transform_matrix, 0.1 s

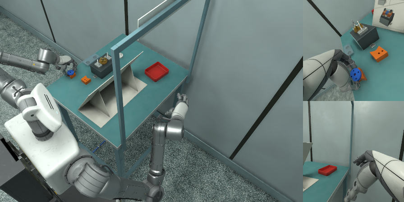R 644 -167 165, 34 63 -70, 89 2 45, 104, tips 9 -10 133, 25 112 135, 7 113 135, -11 113 131. L 437 514 36, 0 0 -100, -99 -11 0, 42, tips 14 -20 134, 27 -79 135, 7 -79 136, -11 -46 60. Base. Camera -19 -591 1220, 45 39 -80, 70 -71 5
right matrix: -0.294 0.894 0.337 0.644 0.776 0.018 0.630 -0.167 0.557 0.447 -0.700 0.165; gripper: 0.104; thumb: 0.009 -0.010 0.133; index: 0.025 0.112 0.135; middle: 0.007 0.113 0.135; ring: -0.011 0.113 0.131
left matrix: 0.114 -0.993 -0.003 0.437 -0.993 -0.114 0.004 0.514 -0.005 0.002 -1.000 0.036; gripper: 0.042; thumb: 0.014 -0.020 0.134; index: 0.027 -0.079 0.135; middle: 0.007 -0.079 0.136; ring: -0.011 -0.046 0.060
base: 0.000 0.000 0.000

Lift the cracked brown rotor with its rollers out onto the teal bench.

right matrix: -0.294 0.894 0.337 0.645 0.776 0.018 0.630 -0.168 0.558 0.447 -0.699 0.164
left matrix: 0.115 -0.993 -0.003 0.438 -0.993 -0.115 0.004 0.514 -0.004 0.002 -1.000 0.041; gripper: 0.058; thumb: 0.013 -0.012 0.134; index: 0.026 -0.089 0.135; middle: 0.007 -0.089 0.136; ring: -0.011 -0.043 0.067
